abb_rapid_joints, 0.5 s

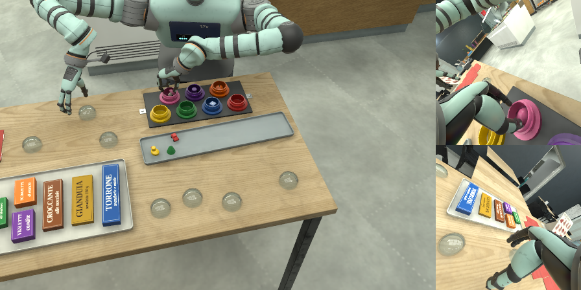R joints 135 94 -97 111 -130 94 -137, 595 -341 931, 0 0 -100, 90 -43 0, 71, tips 13 -3 105, 18 81 106, 4 81 105. L joints 128 47 -87 115 116 -47 17, 431 -82 850, 0 0 -100, 0 100 0, 18, tips 13 -18 105, 13 -60 105, 5 -37 59. Torso joints 73. Base. Camera 1514 69 1822, -65 2 -76, -1 100 3
T_ROB_R: MoveAbsJ [134.7,94.1,-96.9,110.9,-130.4,93.7,-136.9], vmax, fine, tool0;
T_ROB_R: g_MoveTo 71.3;
T_ROB_R: Set_thumb [13.0,-2.8,104.7];
T_ROB_R: Set_index [18.0,81.3,105.8];
T_ROB_R: Set_middle [3.5,80.9,105.2];
T_ROB_L: MoveAbsJ [127.8,46.9,-87.1,115.2,115.8,-47.4,17.2], vmax, fine, tool0;
T_ROB_L: g_MoveTo 17.6;
T_ROB_L: Set_thumb [12.7,-18.2,104.6];
T_ROB_L: Set_index [12.7,-60.3,105.4];
T_ROB_L: Set_middle [5.5,-36.5,58.9];
Set_torso [73.2];
Set_base [0.0,0.0,0.0];

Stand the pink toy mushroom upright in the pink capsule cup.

T_ROB_R: Set_index [18.0,81.5,105.7];
T_ROB_R: Set_middle [3.6,81.1,105.2];
T_ROB_L: MoveAbsJ [129.5,47.7,-85.2,114.4,120.2,-50.0,16.5], vmax, fine, tool0;
T_ROB_L: g_MoveTo 18.0;
T_ROB_L: Set_thumb [12.9,-18.4,104.6];
T_ROB_L: Set_index [12.7,-60.2,105.4];
T_ROB_L: Set_middle [5.5,-36.5,61.9];
